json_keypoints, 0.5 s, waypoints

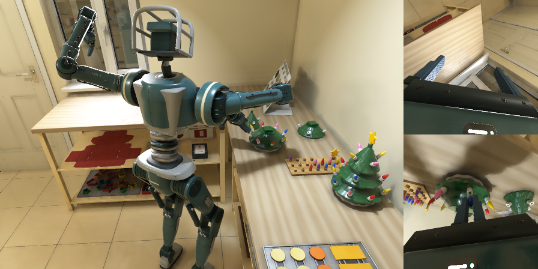R 367 -228 102, 45 -43 -78, 43 87 -24, 11. L 83 632 538, 5 64 -77, -2 77 64, 110. Base. Camera -808 -734 835, 71 49 -51, 54 -84 -5
{"right": {"points": [313.3, -176.1, 195.8, 360.6, -241.7, 105.8, 373.9, -214.4, 98.4]}, "left": {"points": [77.3, 555.0, 630.2, 81.6, 681.8, 579.9, 84.5, 582.0, 496.6]}, "base": [0.0, 0.0, 0.000]}

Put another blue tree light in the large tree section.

{"right": {"points": [320.9, -186.1, 180.0, 369.5, -249.4, 89.4, 381.4, -224.7, 82.9]}, "left": {"points": [77.6, 554.9, 629.5, 81.9, 681.7, 579.3, 84.8, 582.0, 496.0]}, "base": [-0.1, 0.0, 0.000]}
